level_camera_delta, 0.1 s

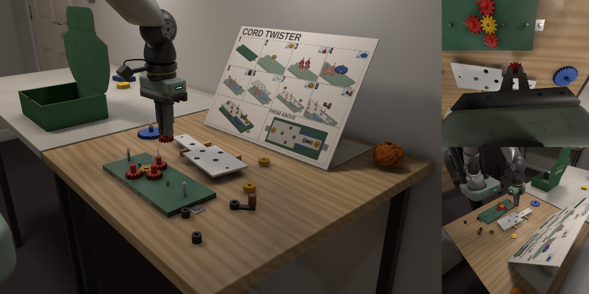R -130 310 866, 0 100 0, -71 0 71, 11. Camera 383, -1 38 93, 100 2 0

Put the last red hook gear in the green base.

R473501459500496500489
